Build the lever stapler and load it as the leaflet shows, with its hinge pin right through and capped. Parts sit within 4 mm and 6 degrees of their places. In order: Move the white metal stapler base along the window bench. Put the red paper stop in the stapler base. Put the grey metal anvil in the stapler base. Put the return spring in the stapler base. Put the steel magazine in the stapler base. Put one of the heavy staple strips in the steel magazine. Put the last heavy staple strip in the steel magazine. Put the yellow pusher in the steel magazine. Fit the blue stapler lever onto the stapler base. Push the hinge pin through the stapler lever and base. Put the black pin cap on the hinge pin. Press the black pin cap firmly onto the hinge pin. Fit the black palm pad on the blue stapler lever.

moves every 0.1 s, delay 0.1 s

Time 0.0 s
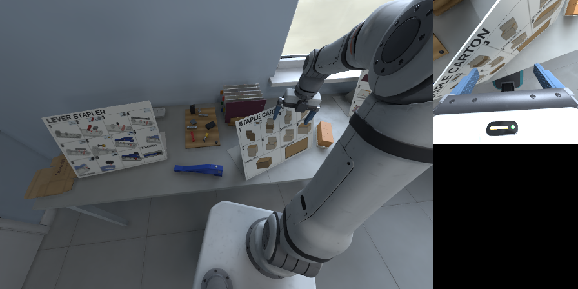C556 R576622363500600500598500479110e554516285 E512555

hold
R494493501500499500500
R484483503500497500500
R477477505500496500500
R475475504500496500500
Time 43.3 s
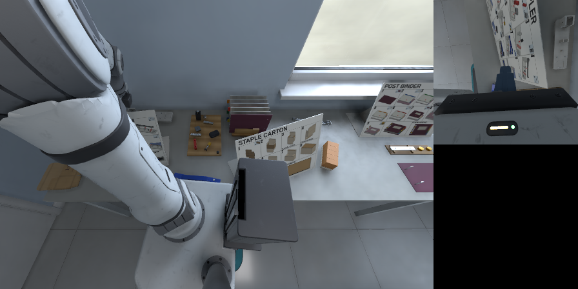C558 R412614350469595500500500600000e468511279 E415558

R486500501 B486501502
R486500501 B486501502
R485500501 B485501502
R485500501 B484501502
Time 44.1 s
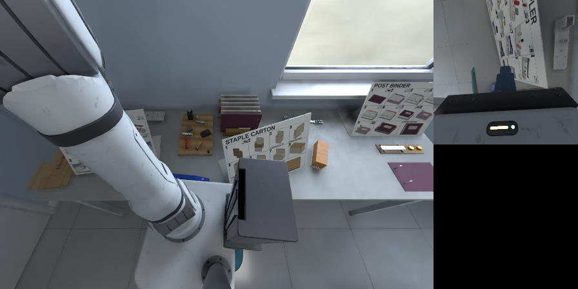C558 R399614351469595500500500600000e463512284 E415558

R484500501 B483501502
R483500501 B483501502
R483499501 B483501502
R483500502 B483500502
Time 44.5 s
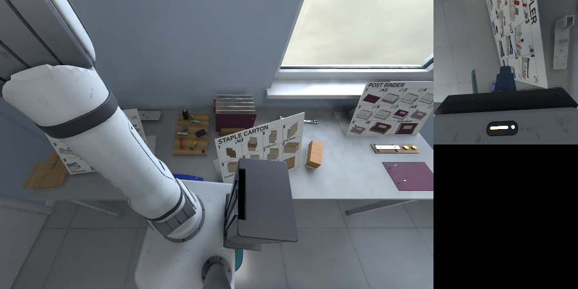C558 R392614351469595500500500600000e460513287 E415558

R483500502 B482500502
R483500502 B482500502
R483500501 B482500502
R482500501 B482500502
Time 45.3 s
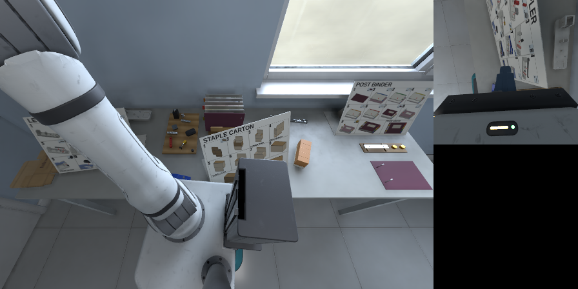C558 R377614353469595499500501600000e452515293 E415558

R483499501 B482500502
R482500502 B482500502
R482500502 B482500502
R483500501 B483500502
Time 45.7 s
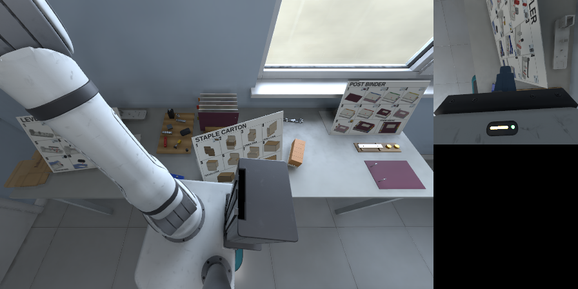C558 R370614353469595500500500600000e448517296 E415558

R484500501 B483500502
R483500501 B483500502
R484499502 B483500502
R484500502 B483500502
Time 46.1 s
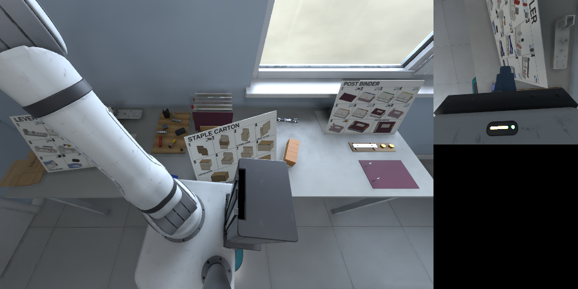C558 R362614354469595500500500600000e442519298 E415558

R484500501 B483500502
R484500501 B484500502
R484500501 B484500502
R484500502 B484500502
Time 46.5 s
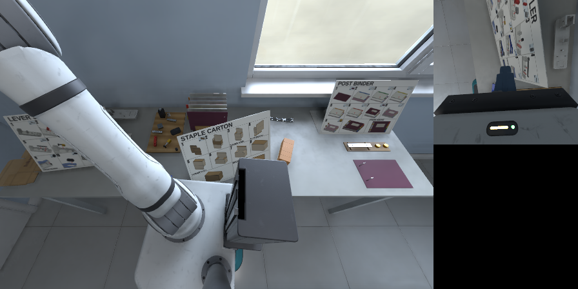C558 R355614355469595500500500600000e439521300 E415558

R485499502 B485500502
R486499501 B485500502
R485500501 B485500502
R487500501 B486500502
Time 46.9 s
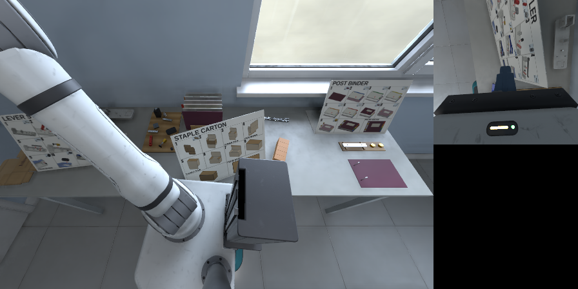C558 R348614355469595500500500600000e434523302 E415558

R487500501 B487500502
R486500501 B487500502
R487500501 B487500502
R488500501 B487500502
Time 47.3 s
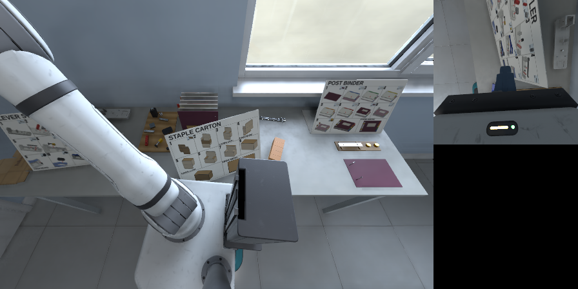C558 R343614356469595500500500600000e431525304 E415558

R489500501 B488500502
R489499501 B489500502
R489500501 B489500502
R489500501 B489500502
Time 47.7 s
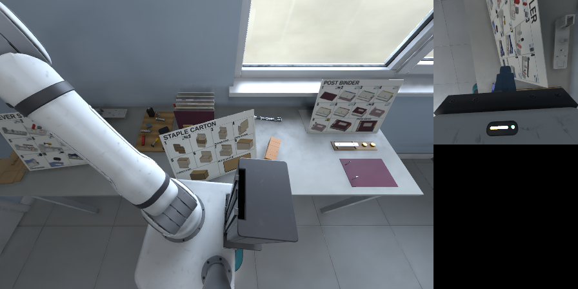C558 R338614356469595500500500600000e428527305 E415558

R491500501 B490500502
R491500501 B491500502
R491500501 B491500502
R492499501 B491500502
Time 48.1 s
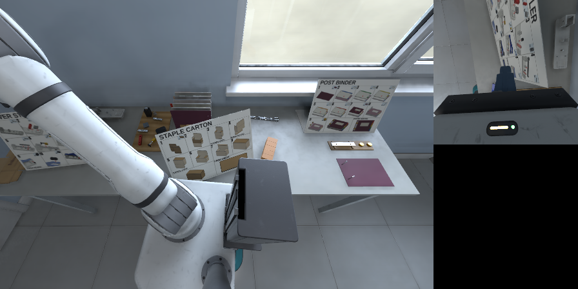C558 R334614357469595500500500600000e424529306 E415558

R493499500 B492500502
R493500500 B493500502
R493501501 B494500502
R495500501 B494500502
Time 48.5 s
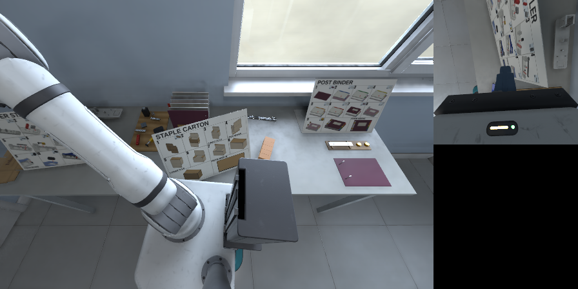C558 R331614357469595499500501600000e422531307 E415558

R496499500 B495500502
R496499500 B496500502
R495500500 B496500502
R496501500 B496500502
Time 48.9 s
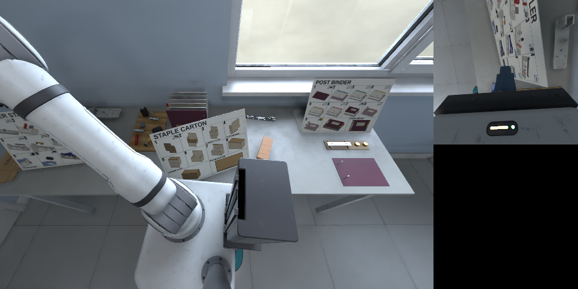C558 R329614357469595500500500600000e422532307 E415558

R498500500
B498500502
R498500501
hold
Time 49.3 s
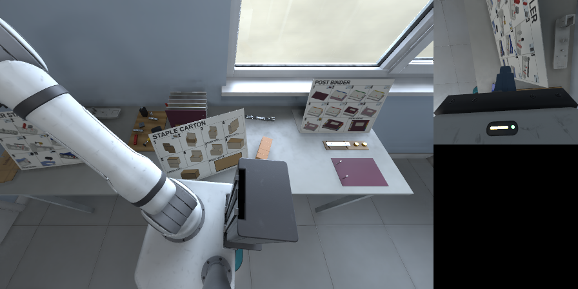C558 R328614357469595500500500600000e420532307 E415558

hold
B500500500
B502500500
B509500500
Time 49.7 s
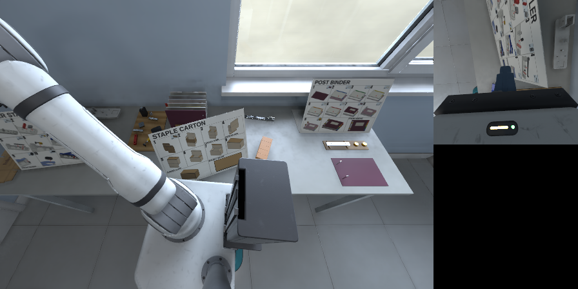C558 R328614357469595500500500600000e420532308 E415558

B517500500
B525500500
B532500500
B537500500
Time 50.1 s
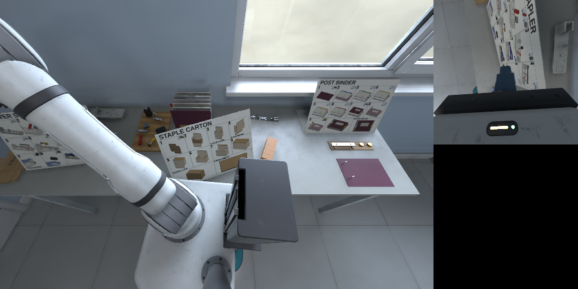C558 R328614357469595500500500600000e420532307 E415558

B541500499
B544500499
B545500499
B544500499
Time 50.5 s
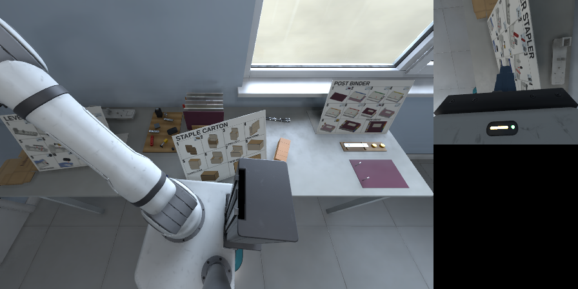C558 R328614357469595500500500600000e421532307 E415558

B540500499
B535500499
B530500499
B522500499
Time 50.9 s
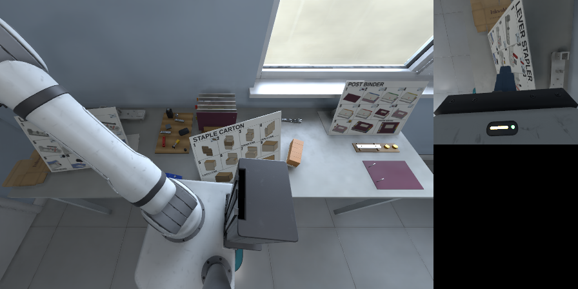C558 R328614357469595500500500600000e421532308 E415558

B513500499
hold
hold
hold
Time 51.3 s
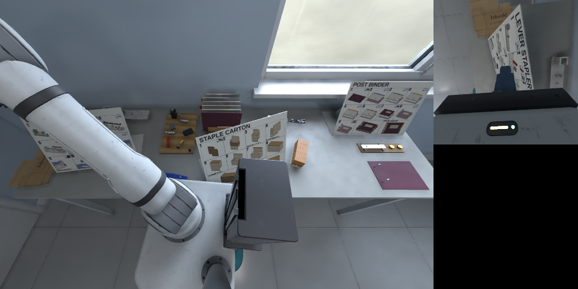C558 R328614357469595500500500600000e420532308 E415558

hold
R506503515500500500514 B500500500
R512505531500500501520
R514504539
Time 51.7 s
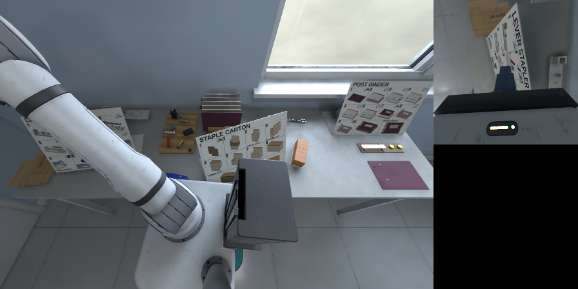C558 R331615364468595500500500600006e421533311 E415558

R514502538500500501524
R514502537
R514504539501501501516
R515504539
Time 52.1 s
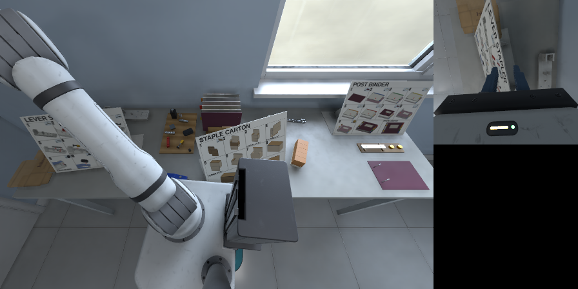C558 R338617382467594500501500600040e422537319 E415558

R517502537500500501512
R518502537500500501500
R517506538500500501512
R514516533
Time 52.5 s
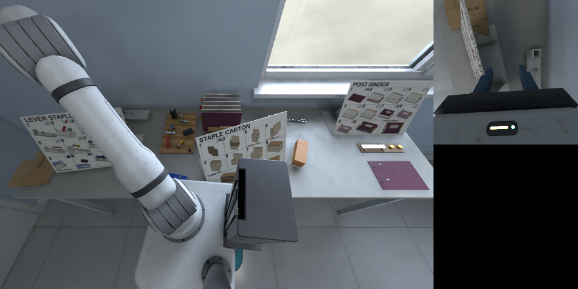C558 R344618397466594500500500600059e424542328 E415558

R512525528501501500512
R512530527
R513531528500500500512
R513532528
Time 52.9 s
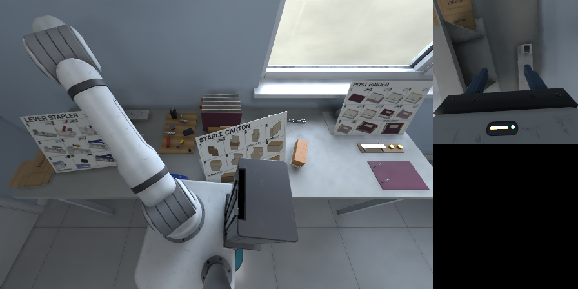C558 R350632410466594500500500600081e424551337 E415558

R512532526500500500512
R511532524
R511533524
R506538520
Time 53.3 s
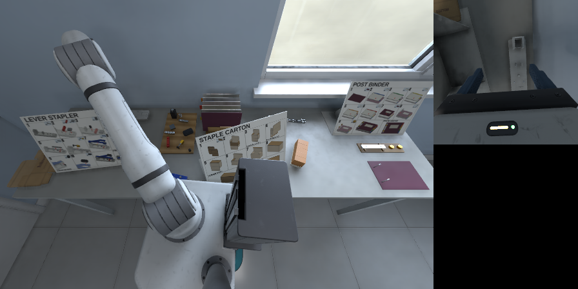C558 R355645420466594500501500600092e424561346 E415558

R501543514
R500544511
R501544511
R501545510501500500505
